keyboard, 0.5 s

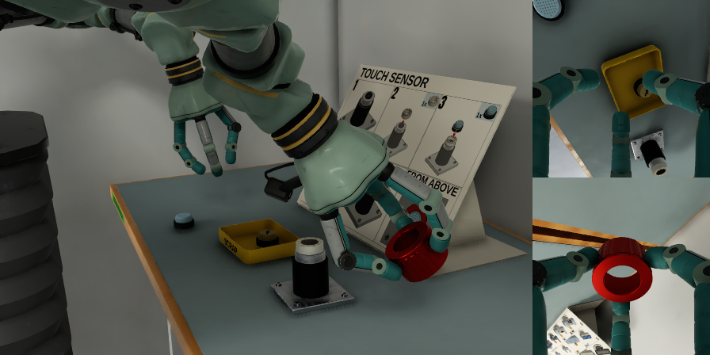R 132 248 633, 62 78 9, 71 -61 36, 45, tips 0 -30 146, 27 16 146, -26 15 146. L -99 276 1123, 24 97 5, 76 -22 61, 44, tips 0 30 146, 26 -15 147, -26 -15 146. Base. Camera 409, -1 26 97, 100 4 0

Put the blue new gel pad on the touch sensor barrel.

R> x15 L> a59 f25 w49 k4 q20 j11
